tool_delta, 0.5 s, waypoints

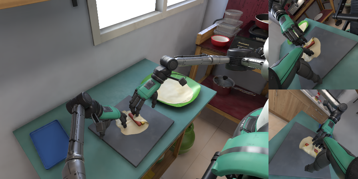R 48 550 518, -9 99 -7, -80 -11 -58, 81, tips 15 -1 125, 21 95 125, 4 95 125, -13 95 121, -28 95 107. L -86 581 431, -3 100 -2, -80 -4 -60, 93, tips 15 7 125, 24 -100 126, 6 -101 125, -10 -40 66, -21 -39 59. Base. Camera 611, 0 65 76, 100 0 0

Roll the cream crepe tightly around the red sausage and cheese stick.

R500500500500500500500t500501500i500500500m500500500r500500500l500502500 L505518502499501494499t500500500i500501500m501502500r500500500l500500500 B500500500
